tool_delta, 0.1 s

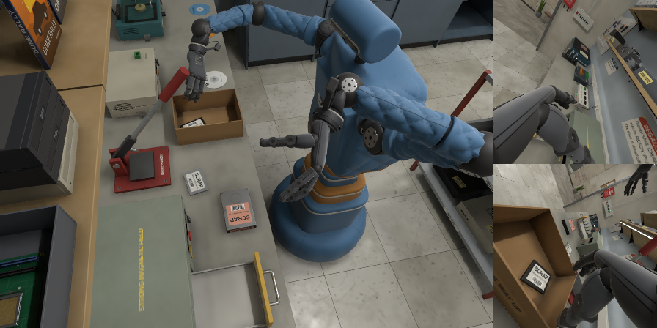R -202 871 936, -48 85 -22, 31 -7 -95, 82, tips 16 -3 124, 28 96 125, 6 96 125, -17 96 121. L 66 553 365, -93 30 -23, -34 -38 86, 96, tips 17 13 122, 29 -106 124, 6 -107 125, -18 -107 121. Camera 1032, 1 83 56, 100 -1 0

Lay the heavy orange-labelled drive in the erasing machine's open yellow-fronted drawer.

R509453478504500507501t500500500i500500500m500500500r500500500 L500500500500500500500
